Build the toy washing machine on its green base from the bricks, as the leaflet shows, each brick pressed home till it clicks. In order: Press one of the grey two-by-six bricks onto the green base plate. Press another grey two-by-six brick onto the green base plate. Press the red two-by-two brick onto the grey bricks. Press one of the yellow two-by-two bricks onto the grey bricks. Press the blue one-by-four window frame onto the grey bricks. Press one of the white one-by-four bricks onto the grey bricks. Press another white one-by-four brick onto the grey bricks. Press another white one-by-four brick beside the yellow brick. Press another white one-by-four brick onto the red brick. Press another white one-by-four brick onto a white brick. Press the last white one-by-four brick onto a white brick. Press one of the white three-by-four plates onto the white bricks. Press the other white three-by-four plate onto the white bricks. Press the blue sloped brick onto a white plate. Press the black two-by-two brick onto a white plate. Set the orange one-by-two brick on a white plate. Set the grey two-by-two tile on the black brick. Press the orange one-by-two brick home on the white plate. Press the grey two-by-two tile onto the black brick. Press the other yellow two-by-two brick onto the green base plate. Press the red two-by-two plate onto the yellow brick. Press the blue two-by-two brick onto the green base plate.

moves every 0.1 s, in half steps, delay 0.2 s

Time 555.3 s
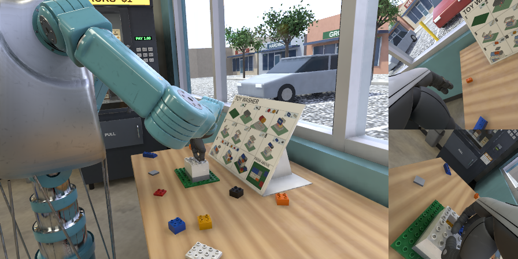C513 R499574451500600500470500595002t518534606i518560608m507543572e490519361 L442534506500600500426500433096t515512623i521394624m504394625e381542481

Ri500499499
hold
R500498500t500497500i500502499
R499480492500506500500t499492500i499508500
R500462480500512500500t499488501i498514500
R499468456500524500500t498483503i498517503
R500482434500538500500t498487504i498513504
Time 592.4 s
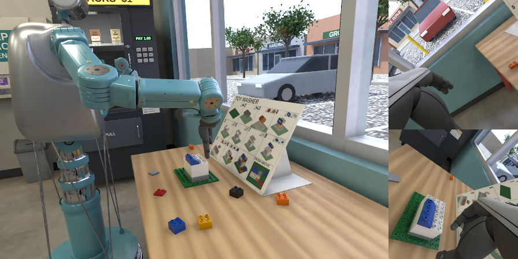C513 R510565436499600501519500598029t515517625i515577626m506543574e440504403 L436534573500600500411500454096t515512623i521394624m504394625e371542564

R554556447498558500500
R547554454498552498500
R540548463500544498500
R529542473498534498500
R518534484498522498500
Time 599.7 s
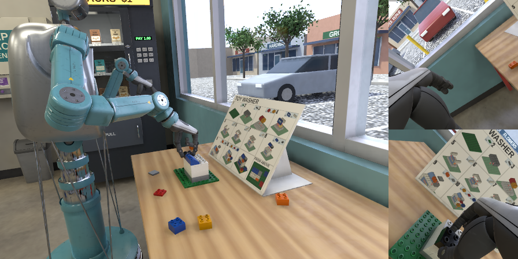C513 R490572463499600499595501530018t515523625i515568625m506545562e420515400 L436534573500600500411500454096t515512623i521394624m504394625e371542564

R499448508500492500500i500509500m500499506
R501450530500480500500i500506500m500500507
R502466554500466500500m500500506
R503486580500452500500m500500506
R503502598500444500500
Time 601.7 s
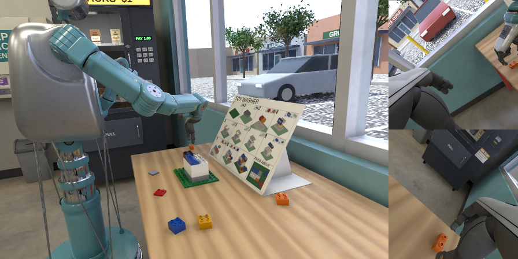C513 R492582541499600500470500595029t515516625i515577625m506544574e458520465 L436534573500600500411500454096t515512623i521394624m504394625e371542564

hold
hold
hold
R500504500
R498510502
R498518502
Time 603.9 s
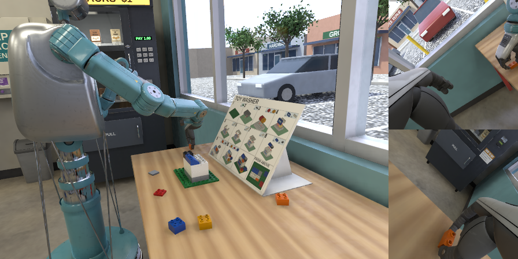C513 R491589542500600500468500595014t515526624i516568625m507544572e457521470 L436534573500600500411500454096t515512623i521394624m504394625e371542564

R501454492m500500497
R505438469m500500497
R507440437
R508450411m500500497
R509458398
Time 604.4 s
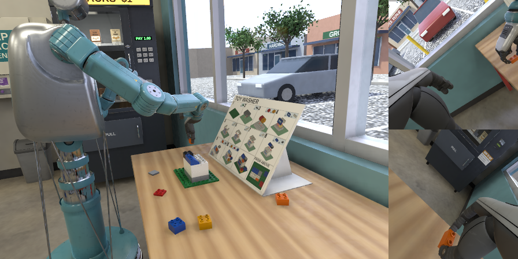C513 R492580538500600500468500595014t515526624i516567625m507544568e458520464 L436534573500600500411500454096t515512623i521394624m504394625e371542564

R510462396
R510464396m500500497
R510466398500502500500
R510466398
R510468396
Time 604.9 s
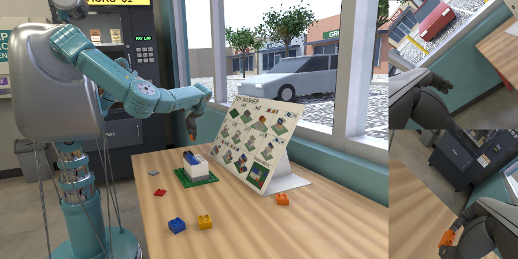C513 R495568508501600500468500595014t515526624i516567625m507544564e457516434 L436534573500600500411500454096t515512623i521394624m504394625e371542564

R512470396498500502500
R512474394
R510480394
R509498400500502500500
R508520413
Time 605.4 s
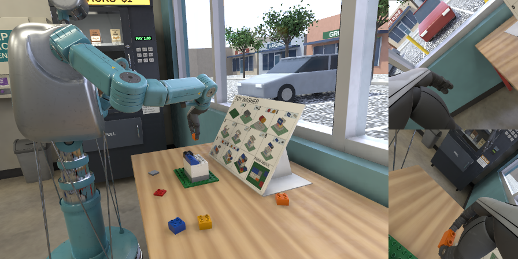C513 R498560480500600500469500595014t515526624i516567625m507544563e452507415 L436534573500600500411500454096t515512623i521394624m504394625e371542564

R507536439
R505546471
R501540494
R500520500
hold
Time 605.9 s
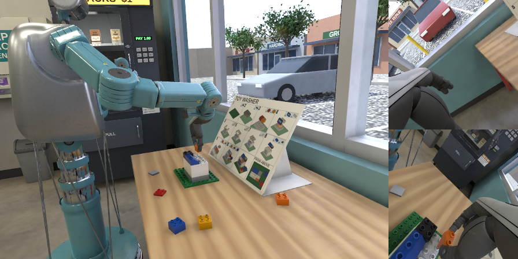C513 R499568466500600500470500595014t515526624i516567625m507544563e449506411 L436534573500600500411500454096t515512623i521394624m504394625e371542564

hold
hold
R498502498502500498500
R498504498e495492493
R498506498502500498500
R500506500
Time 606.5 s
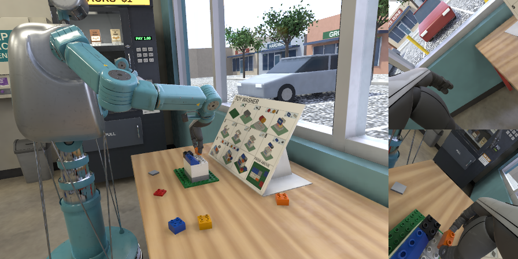C513 R499570466501600501470500595014t515526624i516567625m507544563e449507411 L436534573500600500411500454096t515512623i521394624m504394625e371542564

R500506500
R500504500
R500504500
hold
hold
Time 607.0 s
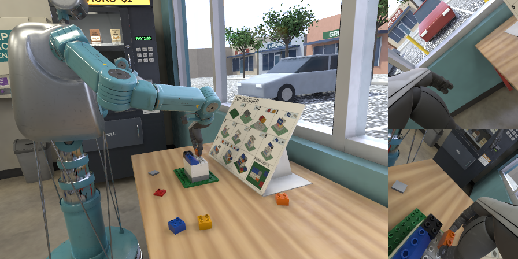C513 R499571466502600501470499595014t515526624i516567625m507544563e448507411 L436534573500600500411500454096t515512623i521394624m504394625e371542564

R502504502500502500500
R502504504
hold
hold
Rt502514497i501487497m500501500
hold
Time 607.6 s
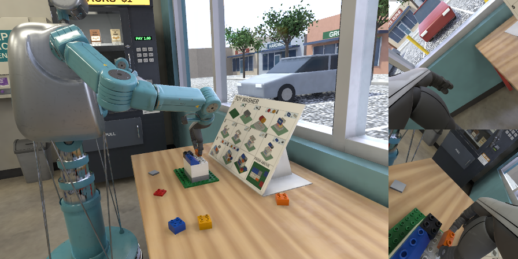C513 R499571466502600501471499596014t515526624i516567625m507544563e448507411 L436534573500600500411500454096t515512623i521394624m504394625e371542564

hold
R500504500
R500508500
R500512500
R500514500
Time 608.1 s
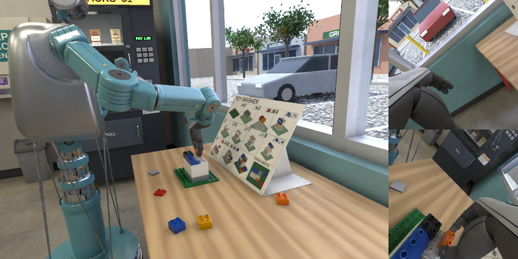C513 R499571466502600501470499596015t515526624i515567625m507545563e448507411 L436534573500600500411500454096t515512623i521394624m504394625e371542564

hold
hold
hold
R500504500t501507499i501494499
R500502500t499500500i500500501
R500502500t500499500i500501500
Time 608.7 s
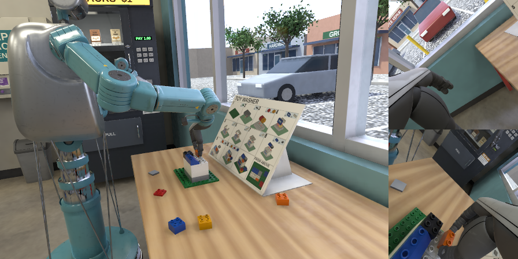C513 R499572466502600502470499596015t516525624i515567625m507545563e448507412 L436534573500600500411500454096t515512623i521394624m504394625e371542564

Rt500499500i500502500
R500500500t500498500i500502499
R500496500t500498500i500503500
R500482500t500495500i500505500m500499504
R502468500i500505500m500499506
R502462500i500504500
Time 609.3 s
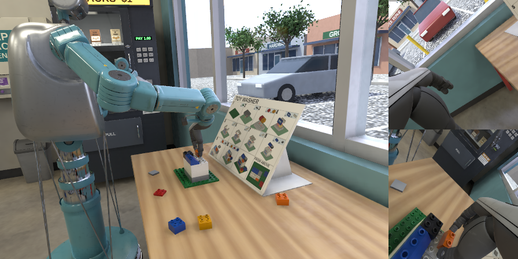C513 R499571466502600501470499596020t515522624i515570625m507545563e448507411 L436534573500600500411500454096t515512623i521394624m504394625e371542564

R500464500m500500506
R498478500m500500506
hold
hold
hold
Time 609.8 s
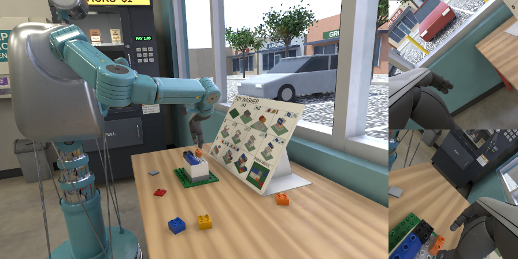C513 R499563466502600501470499596026t515518624i515575625m507544571e449504409 L436534573500600500411500454096t515512623i521394624m504394625e371542564

R500500500i500502501
Rt500493502i500509502
Rt500482501i500520501
Rt500475500i500523499
Rt500476498i500522497
hold
